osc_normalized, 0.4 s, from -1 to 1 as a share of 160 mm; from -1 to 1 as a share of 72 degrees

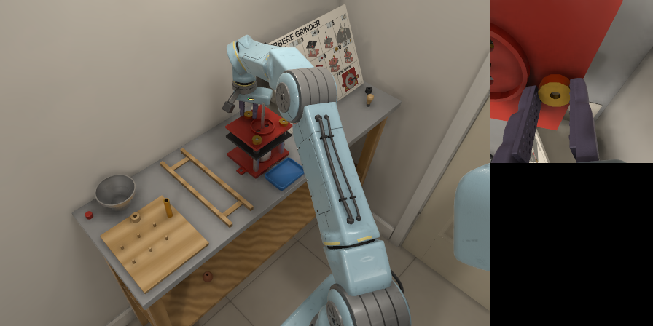R 663 -278 951, 0 0 -100, 85 52 0, 27. Base. Camera 19 331 1705, 49 -46 -74, -69 -73 0

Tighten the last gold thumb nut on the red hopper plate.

[0.002, -0.002, 0.000, 0.000, 0.000, -0.006, -0.15, 0.000, 0.000, 0.000]
